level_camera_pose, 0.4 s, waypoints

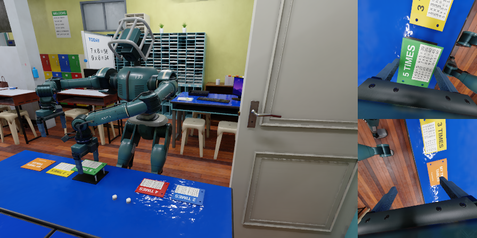R -655 379 869, 0 100 0, -25 0 -97, 110. L -409 480 703, 0 100 0, 26 0 96, 89. Base. Camera 540, 0 33 94, 100 -1 0
R336595467500600500475500403110 L398620426500600500526500596089 B500500500

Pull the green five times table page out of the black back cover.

L426621419500600500525499597083
